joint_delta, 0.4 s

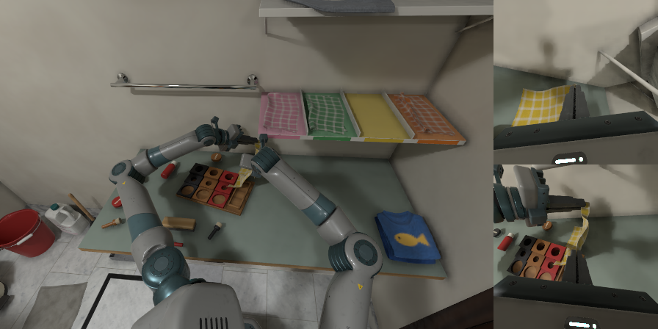R joints 98 -20 -71 76 71 -73 58, 526 413 168, 29 59 -75, 68 -68 -27, 2. L joints 89 89 -73 111 79 -47 90, 646 542 164, 86 -13 -49, 41 -40 82, 2. Torso joints 438. Base. Camera 107 -87 834, 44 56 -71, 77 -63 -3

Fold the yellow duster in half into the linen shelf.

R504494506501500498509499 L502513505501517503486498 B500500500
